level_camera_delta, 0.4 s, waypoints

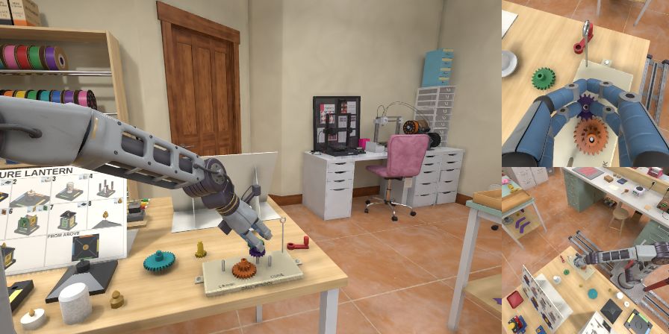R 18 342 604, 49 80 36, 58 0 -81, 0, tips 18 -3 146, 18 8 146, -18 13 146, -18 -13 146. Camera 424, 0 22 97, 100 2 0

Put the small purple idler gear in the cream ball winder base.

R500511500500504500501t500511494i500483492m500484493r500516493
